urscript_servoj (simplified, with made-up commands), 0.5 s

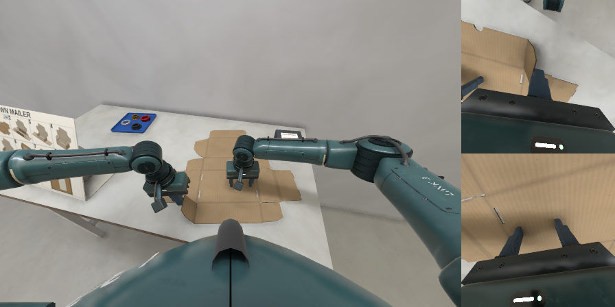R joints 73 20 -96 90 69 -77 73, 457 -41 15, 9 0 -100, -2 100 0, 64. L joints 79 53 -99 124 77 -72 73, 354 165 67, 1 -13 -99, -2 99 -13, 0. Torso joints 399. Base. Head 0 45. Camera 108 0 530, 71 0 -70, 0 -100 0
right: servoj([1.2781, 0.3474, -1.6746, 1.5744, 1.2079, -1.3467, 1.2689])
right: rq_move(106)
left: servoj([1.3815, 0.9284, -1.7230, 2.1564, 1.3416, -1.2610, 1.2696])
left: rq_move(255)
set_torso([0.399])
set_base([0.000, 0.000, 0.0000])
set_head([-0.0004, 0.7844])

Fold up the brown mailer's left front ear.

right: servoj([1.2602, 0.3445, -1.6852, 1.5579, 1.1938, -1.3228, 1.2645])
right: rq_move(105)
left: servoj([1.3093, 0.8730, -1.7066, 2.1168, 1.3567, -1.0322, 1.2655])
set_torso([0.397])
set_base([0.000, 0.000, 0.0002])
